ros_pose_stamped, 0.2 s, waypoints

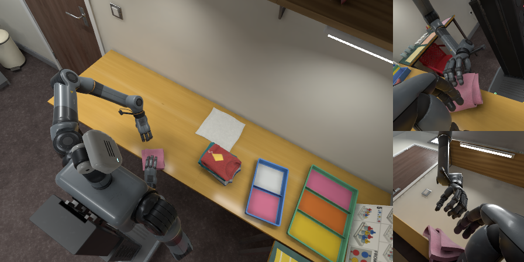R 336 58 837, 77 45 -45, 39 23 89, 53, tips 17 14 124, 27 82 125, 6 85 125, -16 83 121. L 425 175 921, 0 0 -100, 49 87 0, 43, tips 17 -17 123, 26 -77 125, 6 -77 125, -15 -77 121. Base. Camera -24 -319 2115, 48 18 -86, 52 -85 11
right_pose: {position: {x: 0.3361, y: 0.0582, z: 0.8375}, orientation: {x: 0.423, y: 0.741, z: 0.454, w: 0.259}}
right_gripper: {position: 0.0525}
right_thumb: {thumb_x: 0.0175, thumb_y: 0.0143, thumb_z: 0.1238}
right_index: {index_x: 0.0267, index_y: 0.0817, index_z: 0.1247}
right_middle: {middle_x: 0.0056, middle_y: 0.0851, middle_z: 0.1247}
right_ring: {ring_x: -0.0158, ring_y: 0.0829, ring_z: 0.1213}
left_pose: {position: {x: 0.4251, y: 0.1753, z: 0.9210}, orientation: {x: 0.254, y: 0.967, z: 0.001, w: 0.001}}
left_gripper: {position: 0.0431}
left_thumb: {thumb_x: 0.0167, thumb_y: -0.0171, thumb_z: 0.1232}
left_index: {index_x: 0.0262, index_y: -0.0768, index_z: 0.1250}
left_middle: {middle_x: 0.0056, middle_y: -0.0767, middle_z: 0.1247}
left_ring: {ring_x: -0.0153, ring_y: -0.0770, ring_z: 0.1211}
base: {forward: 0.0000, left: 0.0000, turn_left: 0.000}

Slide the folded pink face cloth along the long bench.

right_pose: {position: {x: 0.3355, y: 0.0571, z: 0.8405}, orientation: {x: 0.421, y: 0.739, z: 0.456, w: 0.262}}
right_gripper: {position: 0.0410}
right_thumb: {thumb_x: 0.0175, thumb_y: 0.0244, thumb_z: 0.1228}
right_index: {index_x: 0.0267, index_y: 0.0747, index_z: 0.1247}
right_middle: {middle_x: 0.0056, middle_y: 0.0801, middle_z: 0.1247}
right_ring: {ring_x: -0.0148, ring_y: 0.0769, ring_z: 0.1213}
left_gripper: {position: 0.0433}
left_thumb: {thumb_x: 0.0168, thumb_y: -0.0170, thumb_z: 0.1232}
left_index: {index_x: 0.0263, index_y: -0.0766, index_z: 0.1250}
left_middle: {middle_x: 0.0056, middle_y: -0.0766, middle_z: 0.1247}
left_ring: {ring_x: -0.0152, ring_y: -0.0771, ring_z: 0.1212}
